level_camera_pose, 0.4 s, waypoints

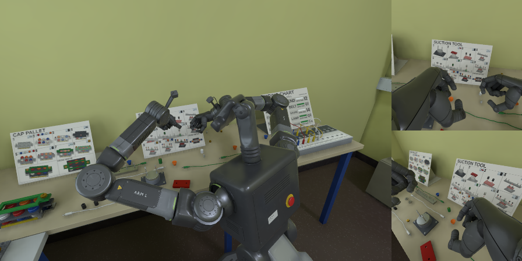R -37 468 889, -50 77 -40, -61 1 79, 11, tips 17 29 106, 17 66 108, 6 44 74, -10 41 66, -22 39 60. L -116 398 829, 51 76 39, 62 0 -79, 12, tips 17 -28 107, 17 -66 108, 6 -44 74, -10 -41 66, -21 -39 59. Base. Camera 1496, -3 46 89, 100 6 0
R491617472450577460439501579011t500500500i500500500m500500500r500500500l500500500 L471600457551576539562500421012t500500500i500500500m500500500r500500500l500500500 B500500500

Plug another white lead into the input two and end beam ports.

L471599457551577539562500421012i499500500 B526593544
